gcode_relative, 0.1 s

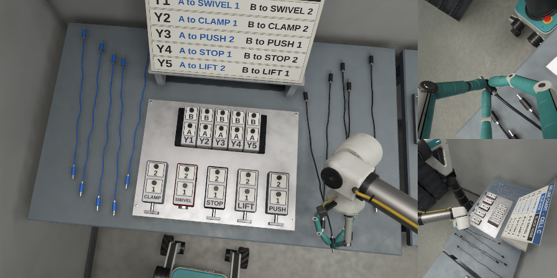R 328 -329 102, -62 -12 -78, 75 20 -63, 7, tips 0 -8 197, 10 3 198, -11 5 198. Base. Camera 304 -14 1083, 24 4 -97, 16 -99 -1

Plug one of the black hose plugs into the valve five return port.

G91 G1 X-6.0 Y-11.8 Z6.0 A0.7 B-2.0 C0.9 S0.0
